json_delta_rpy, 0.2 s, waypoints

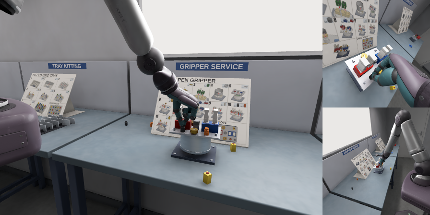R 527 -169 129, 14 12 -98, 71 -70 1, 0, tips 15 41 124, 18 50 125, 6 44 68, -10 41 61, -21 40 55. Base. Camera 38 -441 311, 78 59 -23, 60 -80 1

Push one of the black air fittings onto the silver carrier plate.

{"arm": {"position": {"x": -1.2, "y": 1.6, "z": 2.0}, "rotation": {"roll": 0.2, "pitch": 1.1, "yaw": 0.3}, "thumb": {"thumb_x": 0.4, "thumb_y": 7.0, "thumb_z": -3.0}, "index": {"index_x": 0.5, "index_y": -5.9, "index_z": -3.5}, "middle": {"middle_x": 0.0, "middle_y": 0.0, "middle_z": 1.1}, "ring": {"ring_x": 0.1, "ring_y": -0.1, "ring_z": 0.5}, "little": {"little_x": 0.2, "little_y": -0.7, "little_z": 0.8}}, "base": {"forward": 0.1, "left": -0.3, "turn_left": 0.0}}
